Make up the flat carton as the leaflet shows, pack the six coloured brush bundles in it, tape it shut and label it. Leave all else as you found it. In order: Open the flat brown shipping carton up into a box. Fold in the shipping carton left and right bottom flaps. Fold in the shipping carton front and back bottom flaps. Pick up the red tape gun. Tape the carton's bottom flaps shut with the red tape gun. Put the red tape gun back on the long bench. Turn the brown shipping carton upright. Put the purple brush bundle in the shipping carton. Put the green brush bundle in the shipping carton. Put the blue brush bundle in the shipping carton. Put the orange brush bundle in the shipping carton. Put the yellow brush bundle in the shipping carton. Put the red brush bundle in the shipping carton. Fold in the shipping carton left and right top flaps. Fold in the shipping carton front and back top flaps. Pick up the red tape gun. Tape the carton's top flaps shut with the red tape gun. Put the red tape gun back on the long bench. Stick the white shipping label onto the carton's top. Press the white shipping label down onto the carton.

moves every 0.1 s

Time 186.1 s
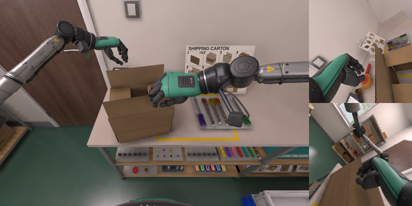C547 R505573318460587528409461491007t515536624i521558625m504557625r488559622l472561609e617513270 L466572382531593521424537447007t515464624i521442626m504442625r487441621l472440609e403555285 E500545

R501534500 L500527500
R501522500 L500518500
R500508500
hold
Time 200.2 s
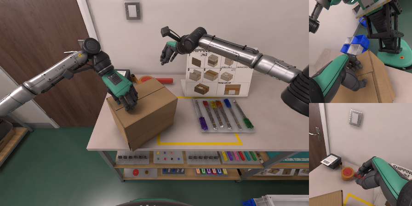C547 R512578397459590515497483598007t515536625i521558625m504558626r487559622l472560610e585540299 L470593336503600507422498562038t515478624i520426624m504424625r487423621l472421609e404557285 E500545

L502504486 B515501502
L502505486 B516501502
L502505485 B516501502
L502505484 B517501502
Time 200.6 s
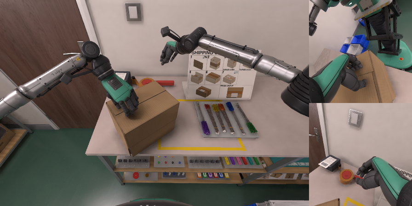C547 R512578397459590515497482598007t515536625i521558625m504558626r487559622l472560610e585540299 L471593330503600507422497563039t515479624i521426624m504424625r487423621l472421609e401558283 E500545

L502505484 B517502503
L502505484499501500500 B517502503
L501505485 B516501502
L501505485 B515501502
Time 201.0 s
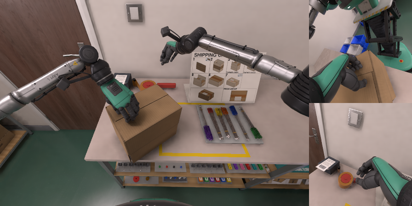C547 R512578397459590515497483598007t515536625i521558625m504558626r487559622l472560610e585540299 L472593323503600507423498563039t515479624i520426624m504424625r487423621l472421609e398559279 E500545

L502504486 B515501502
L501504487500500500500 B514501502
L501504488 B513501502
L501504490500501500500 B511501501
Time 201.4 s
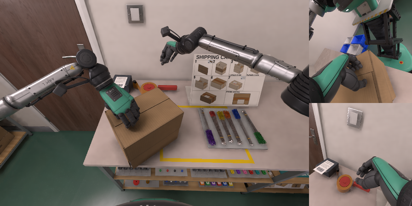C547 R512578397459590515497483598007t515536625i521558625m504558626r487559622l472560610e585540299 L473593317503600507423498564039t515479624i520426624m504424625r487423621l472421609e396559277 E500545

L501505491 B509501501
L501505493 B507501501
L500504495 B506500501
L499504497
